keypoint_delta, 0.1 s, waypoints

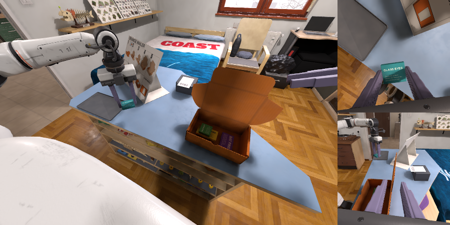R 384 188 316, -83 41 39, 47 11 88, 34. L -194 359 410, -1 100 0, 93 0 37, 57. Base. Head 28 46. Camera 471, 0 72 69, 100 0 0

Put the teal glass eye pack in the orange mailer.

R500500500 L583499473495501480506500518 B500500500 E499500
